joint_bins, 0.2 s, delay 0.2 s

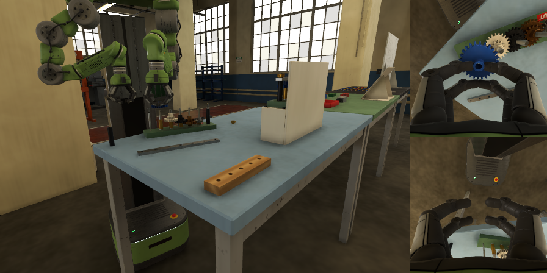R joints -75 -58 36 138 115 154 93, 110 -85 982, 0 0 -100, -12 99 0, 22, tips 18 -19 131, 18 19 130, -18 19 130, -18 -19 130. L joints -30 -20 64 72 109 163 21, 394 5 990, -4 -1 -100, 45 89 -3, 12, tips 18 14 130, 18 -14 131, -18 -6 130, -18 6 130. Torso joints 807. Base. Camera 1320 -308 1118, -83 48 -27, 51 86 -3

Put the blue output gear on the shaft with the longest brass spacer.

128 128 128 128 128 128 128 45 128 128 128 128 128 128 128 128 128 128 128 128 128 131 122 131 130 125 130 0 128 128 128 128 128 128 128 128 128 128 128 128 128 128 128 128
